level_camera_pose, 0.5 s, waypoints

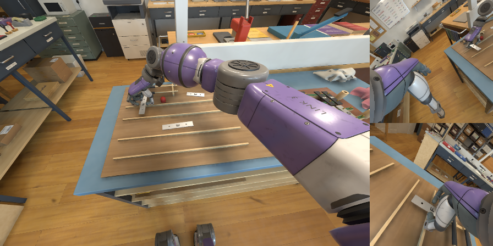R -190 392 409, 0 100 0, -100 0 -8, 16, tips 17 25 106, 17 69 107, 6 43 74, -10 40 66. L -475 148 115, 0 100 0, 14 0 -99, 96, tips 15 12 123, 21 -106 124, 4 -106 125, -13 -107 122. Base. Head -8 52. Camera 410, 0 79 62, 100 0 0
R453598352500600500400500492016t500500500i500500500m500500500r500500500 L381537279500600500514500401096t500500500i500500500m500500500r500500500 B500500500 E500500

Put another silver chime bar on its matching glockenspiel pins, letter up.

R453599352500600500400500492009t500505500i500495500
